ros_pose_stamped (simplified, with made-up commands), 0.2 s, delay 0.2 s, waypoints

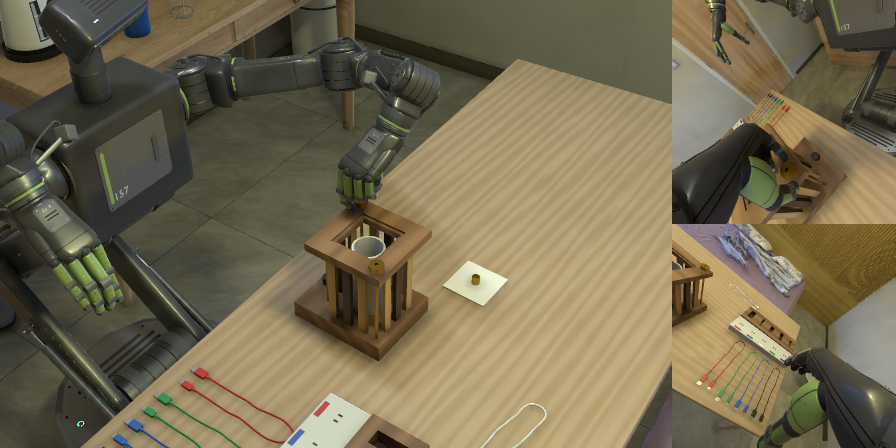R 368 -326 306, 0 0 -100, 100 0 0, 96, tips 15 -12 123, 21 106 124, 4 106 125, -13 107 122, -28 104 102. L 509 146 211, 0 0 -100, 29 96 0, 20, tips 15 -23 124, 15 -71 126, 6 -44 74, -10 -41 66, -21 -39 59. Base. Camera 1195 -809 1128, -47 61 -64, 80 59 -3
right_pose: {position: {x: 0.3683, y: -0.3263, z: 0.3064}, orientation: {x: -0.708, y: -0.707, z: 0.000, w: 0.001}}
right_gripper: {position: 0.0960}
right_thumb: {thumb_x: 0.0150, thumb_y: -0.0120, thumb_z: 0.1231}
right_index: {index_x: 0.0211, index_y: 0.1056, index_z: 0.1242}
right_middle: {middle_x: 0.0040, middle_y: 0.1062, middle_z: 0.1253}
right_ring: {ring_x: -0.0125, ring_y: 0.1067, ring_z: 0.1216}
right_little: {little_x: -0.0281, little_y: 0.1044, little_z: 0.1022}
left_pose: {position: {x: 0.5090, y: 0.1463, z: 0.2111}, orientation: {x: 0.145, y: 0.989, z: -0.002, w: 0.002}}
left_gripper: {position: 0.0197}
left_thumb: {thumb_x: 0.0149, thumb_y: -0.0227, thumb_z: 0.1242}
left_index: {index_x: 0.0152, index_y: -0.0711, index_z: 0.1257}
left_middle: {middle_x: 0.0061, middle_y: -0.0438, middle_z: 0.0742}
left_ring: {ring_x: -0.0096, ring_y: -0.0406, ring_z: 0.0659}
left_little: {little_x: -0.0213, little_y: -0.0393, little_z: 0.0593}
base: {forward: 0.0000, left: 0.0000, turn_left: 0.000}

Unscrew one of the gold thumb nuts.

right_pose: {position: {x: 0.3686, y: -0.3265, z: 0.3063}, orientation: {x: -0.708, y: -0.707, z: 0.000, w: 0.001}}
left_pose: {position: {x: 0.5086, y: 0.1463, z: 0.2111}, orientation: {x: 0.140, y: 0.990, z: -0.001, w: 0.001}}
left_gripper: {position: 0.0099}
left_thumb: {thumb_x: 0.0149, thumb_y: -0.0292, thumb_z: 0.1242}
left_index: {index_x: 0.0153, index_y: -0.0619, index_z: 0.1258}
left_middle: {middle_x: 0.0060, middle_y: -0.0436, middle_z: 0.0738}
left_ring: {ring_x: -0.0097, ring_y: -0.0407, ring_z: 0.0645}
left_little: {little_x: -0.0210, little_y: -0.0392, little_z: 0.0595}
base: {forward: -0.0001, left: -0.0002, turn_left: 0.000}
